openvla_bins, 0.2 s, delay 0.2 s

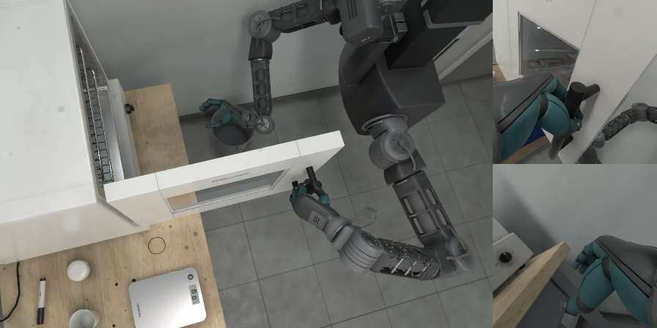R -151 -176 1459, -93 34 11, -33 -94 13, 56, tips 15 11 124, 20 82 125, 4 82 125, -12 83 122. L 162 51 994, 7 -55 84, 98 20 5, 0, tips 13 -39 122, 21 -48 123, 4 -52 124, -12 -61 121. Base. Camera 2235, 10 -26 -96

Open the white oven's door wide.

128 128 128 128 128 128 149 128 128 128 128 128 128 128 128 128 128 128 128 128 147 123 129 127 126 11 128 128 129 127 128 128 128 128 128 128 128 128 128 128 128
